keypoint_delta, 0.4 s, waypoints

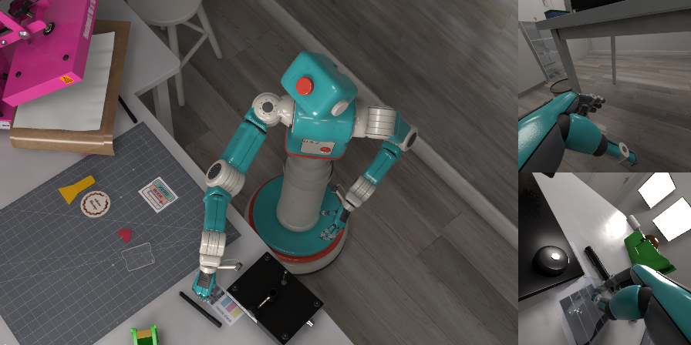R -49 1674 542, 11 99 -13, -38 -8 -92, 0, tips 10 27 80, 12 35 82, 4 30 42, -7 28 38, -14 27 34. L 272 1832 824, -73 68 0, 2 2 100, 63, tips 10 8 81, 14 -69 82, 3 -70 83, -8 -70 80, -19 -69 68. Camera 2436, 4 88 48, 100 -5 0

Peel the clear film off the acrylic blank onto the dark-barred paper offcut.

R499499497505501512495499487t500488502i498512501m500500504r500499503l500499504 L500500500
